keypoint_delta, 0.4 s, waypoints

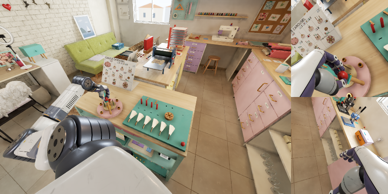R 446 297 104, 0 100 0, 93 0 38, 96, tips 15 -12 123, 21 106 124, 4 106 125, -13 107 122, -28 104 102. L -290 516 562, -1 100 -1, -33 -1 -94, 16, tips 16 -32 124, 24 -64 125, 6 -63 125, -10 -40 59, -21 -40 54. Head 51 42. Camera 720, 0 67 74, 100 0 0

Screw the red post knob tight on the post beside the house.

R500500501500500499500500501 L498501500494500527510500476t500481493i498511496m500509496r500499497l500498498 E495500
